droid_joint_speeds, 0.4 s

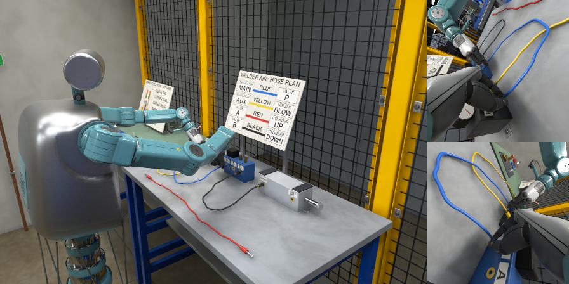R joints 73 7 -58 48 78 -58 -71, 651 -16 901, 37 0 -93, -1 100 0, 0, tips 18 36 124, 17 55 125, 7 44 63. L joints 78 24 -67 46 100 -64 -85, 651 167 900, 28 0 -96, 0 100 0, 0, tips 19 -36 125, 18 -54 126, 6 -45 63. Torso joints 301. Base. Camera -193 -1190 1534, 53 78 -34, 82 -57 -2

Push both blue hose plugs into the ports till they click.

[0.05, -0.10, 0.03, -0.24, 0.05, 0.01, -0.15, 1.00, 0.000, 0.000, 0.000, 0.000, 0.000, 0.000, 0.000, 0.000, 0.000, 0.04, -0.12, 0.02, -0.25, 0.02, -0.04, -0.14, 1.00, 0.000, 0.000, 0.000, 0.000, 0.000, 0.000, 0.000, 0.000, 0.000, 0.000, -0.001, 0.000, 0.000]
